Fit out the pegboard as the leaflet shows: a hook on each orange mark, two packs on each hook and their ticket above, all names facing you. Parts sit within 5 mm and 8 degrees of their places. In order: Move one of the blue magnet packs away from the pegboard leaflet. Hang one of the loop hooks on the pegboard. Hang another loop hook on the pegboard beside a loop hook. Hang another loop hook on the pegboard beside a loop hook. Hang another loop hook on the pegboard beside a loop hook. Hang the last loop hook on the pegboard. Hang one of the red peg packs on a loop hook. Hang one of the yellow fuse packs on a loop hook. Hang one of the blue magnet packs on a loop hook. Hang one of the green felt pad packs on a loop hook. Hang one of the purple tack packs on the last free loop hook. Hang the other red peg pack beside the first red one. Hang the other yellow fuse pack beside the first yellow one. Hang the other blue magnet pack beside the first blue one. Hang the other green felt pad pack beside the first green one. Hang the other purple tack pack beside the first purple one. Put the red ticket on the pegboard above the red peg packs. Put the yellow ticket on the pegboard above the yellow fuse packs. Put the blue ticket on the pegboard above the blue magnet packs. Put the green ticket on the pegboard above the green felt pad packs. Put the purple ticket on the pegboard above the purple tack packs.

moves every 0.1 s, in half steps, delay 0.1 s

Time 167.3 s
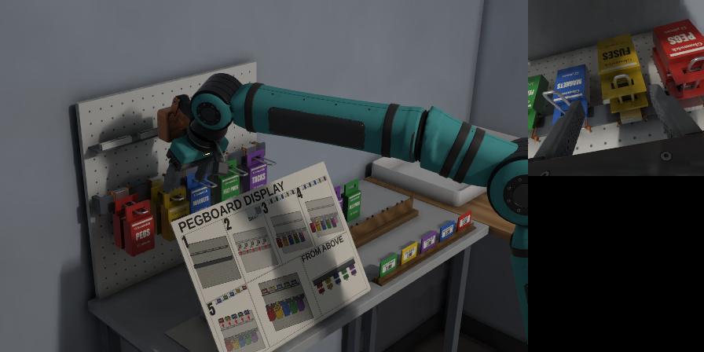C524 R462651579465586536428500431072

R621490567
R624504578
R624514584
R624518587
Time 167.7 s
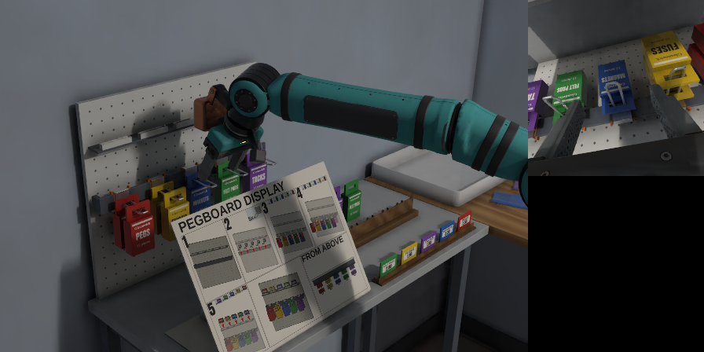C524 R482649589465586536428499431072

R624522590
R623524591
R622526593
R619530593
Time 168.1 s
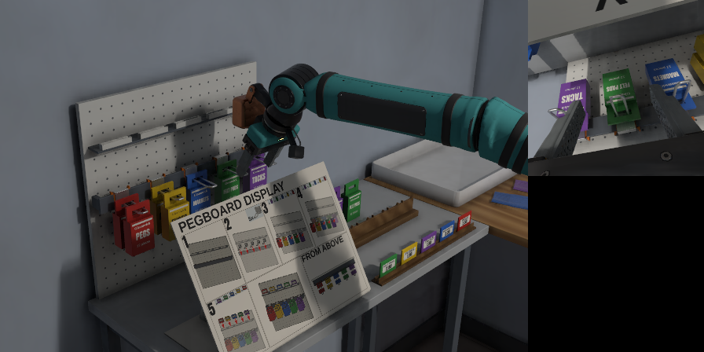C524 R500653604465586536428499431072

R617530594
R612536597
R606542600
R591554599
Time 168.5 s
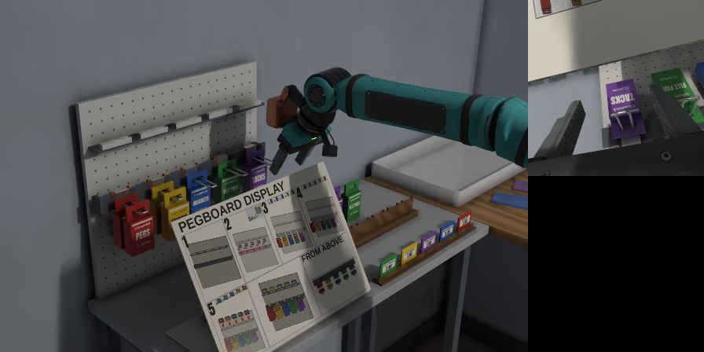C524 R516657617465587536428499431072

R575570592
R553584574
R535596548
R523590525
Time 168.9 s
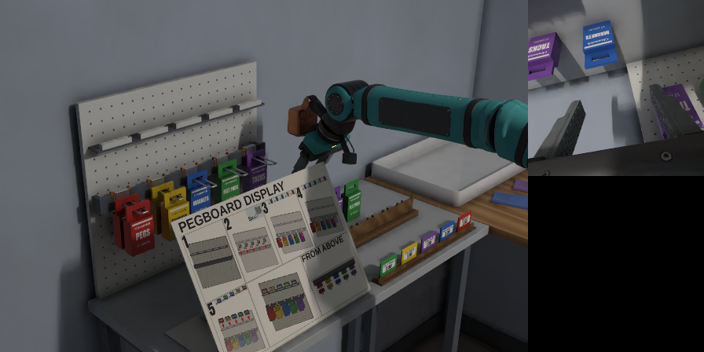C524 R529669633465587535428499431072

R514572511
R511548505
hold
hold
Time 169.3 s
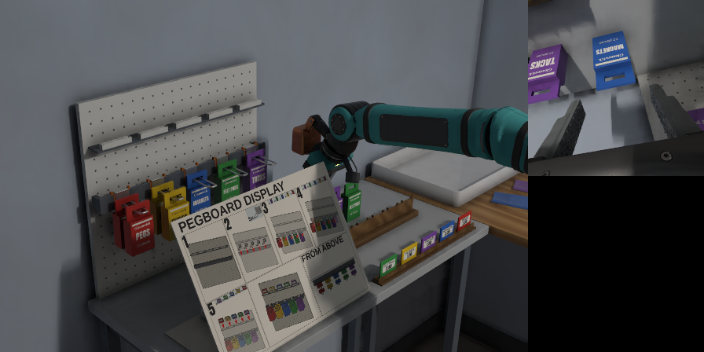C524 R532681635465586536428499431072

hold
hold
R501498499
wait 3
R500500497
hold
hold
